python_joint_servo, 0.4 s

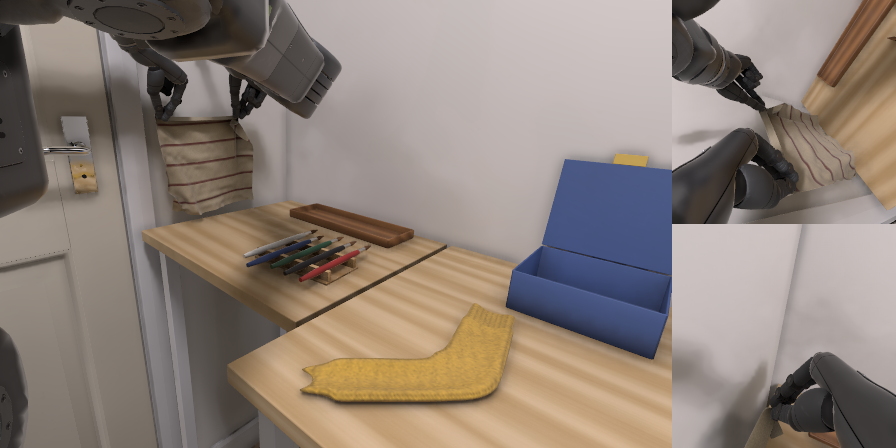R joints 79 26 -53 63 30 -83 86, 717 -267 254, 36 24 -90, 59 -81 2, 0, tips 15 39 126, 24 49 125, 8 49 127, -10 43 56, -22 42 51. L joints 98 -3 -88 60 66 -63 5, 611 -115 249, 34 27 -90, -57 82 3, 0, tips 16 -44 124, 24 -50 125, 7 -48 126, -10 -43 56, -22 -42 51. Torso joints 327. Base. Camera -242 -285 273, 93 -22 -30, -22 -97 3
right.servo_j([1.380, 0.460, -0.921, 1.105, 0.517, -1.440, 1.501])
right.gripper.move(0.000)
right.move_thumb(0.015, 0.039, 0.126)
right.move_index(0.024, 0.049, 0.125)
right.move_middle(0.008, 0.049, 0.127)
right.move_ring(-0.010, 0.043, 0.056)
right.move_little(-0.022, 0.042, 0.051)
left.servo_j([1.711, -0.051, -1.533, 1.048, 1.154, -1.092, 0.086])
left.gripper.move(0.000)
left.move_thumb(0.016, -0.044, 0.124)
left.move_index(0.024, -0.050, 0.125)
left.move_middle(0.007, -0.048, 0.126)
left.move_ring(-0.010, -0.043, 0.056)
left.move_little(-0.022, -0.042, 0.051)
torso.move(0.327)
base.move(0.000, 0.000, 0.000)

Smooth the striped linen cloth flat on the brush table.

right.servo_j([1.264, 0.587, -0.921, 1.276, 0.548, -1.353, 1.399])
right.move_thumb(0.017, 0.061, 0.118)
right.move_index(0.021, 0.040, 0.121)
right.move_middle(0.006, 0.040, 0.121)
right.move_ring(-0.011, 0.044, 0.055)
right.move_little(-0.021, 0.041, 0.051)
left.servo_j([1.652, -0.048, -1.554, 1.129, 1.098, -1.080, 0.191])
left.move_thumb(0.016, -0.059, 0.119)
left.move_index(0.022, -0.043, 0.123)
left.move_middle(0.005, -0.039, 0.121)
left.move_little(-0.021, -0.041, 0.051)
